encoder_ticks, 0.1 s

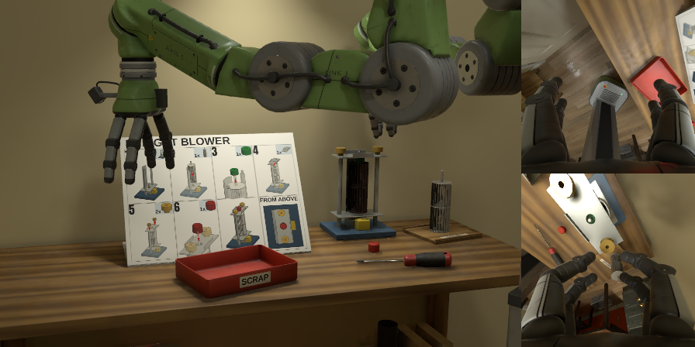R joints 29 25 58 27 109 152 149, 525 -476 1116, -13 -7 -99, 43 -90 0, 35, tips 18 -25 146, 18 25 146, -18 25 146, -18 -25 146. L joints 11 -8 88 35 117 152 -138, 516 280 1113, 0 0 -100, 45 -89 0, 126, tips 18 74 147, 18 -74 147, -18 -74 147, -18 74 147. Torso joints 847. Base. Camera -372 916 1298, 68 -71 -18, -72 -69 0
2376,2335,2703,2356,3283,3780,3745,35,18,-25,146,18,25,146,-18,25,146,-18,-25,146,2172,1956,3048,2441,3375,3778,480,126,18,74,147,18,-74,147,-18,-74,147,-18,74,147,847,0,0,2048

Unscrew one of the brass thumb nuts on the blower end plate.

2375,2329,2691,2371,3289,3772,3752,35,19,-25,146,18,26,146,-18,25,146,-18,-25,146,2172,1956,3049,2441,3375,3778,480,126,18,74,147,18,-74,147,-18,-74,147,-18,74,147,847,0,0,2048
